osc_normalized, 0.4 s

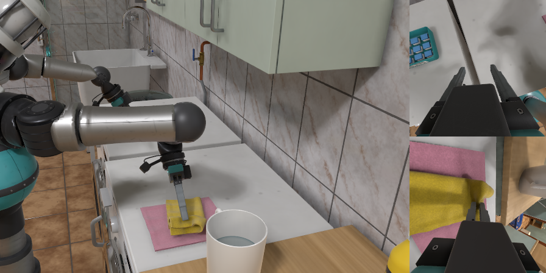R 261 -385 897, -40 -45 -80, -69 -43 58, 8. L 573 -35 972, 28 -47 -84, -86 -52 0, 60. Camera -545 -799 1542, 83 37 -41, 42 -91 3

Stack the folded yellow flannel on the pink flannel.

[0.022, 0.013, -0.085, 0.154, -0.237, -0.002, 0.88, 0.000, 0.000, 0.000, 0.000, 0.000, 0.000, -0.51]
